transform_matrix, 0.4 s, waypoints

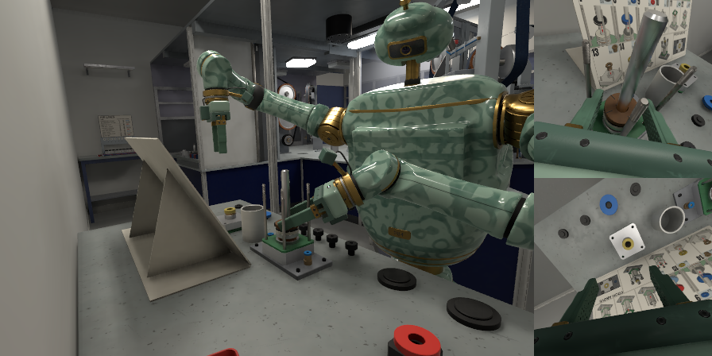R 478 -354 1073, 1 1 -100, 38 92 2, 74. L 499 -82 934, 55 -71 -44, -80 -61 0, 57. Base. Camera 893 317 1125, -64 -74 -18, -75 66 -5
right matrix: -0.925 0.380 0.015 0.478 0.381 0.925 0.011 -0.354 -0.010 0.016 -1.000 1.073; gripper: 0.074
left matrix: 0.262 -0.795 0.547 0.499 -0.351 -0.606 -0.714 -0.082 0.899 -0.004 -0.438 0.934; gripper: 0.057
base: 0.000 0.000 0.000

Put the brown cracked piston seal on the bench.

right matrix: -0.925 0.379 0.013 0.478 0.379 0.925 0.013 -0.354 -0.007 0.017 -1.000 1.073
left matrix: 0.262 -0.794 0.548 0.499 -0.350 -0.607 -0.713 -0.081 0.899 -0.004 -0.437 0.934; gripper: 0.007
